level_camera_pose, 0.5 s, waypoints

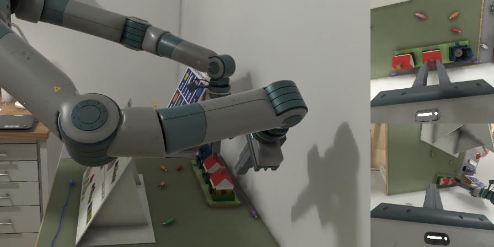R 147 391 949, -15 76 64, -17 -65 74, 0. L 120 488 1354, 0 100 0, -15 0 99, 26. Base. Camera 1412, 1 29 96, 100 -5 0
R537598487485576564483435574000 L530622589500600500485500599026 B500500500

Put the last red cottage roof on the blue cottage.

L530618588500600500485500599026
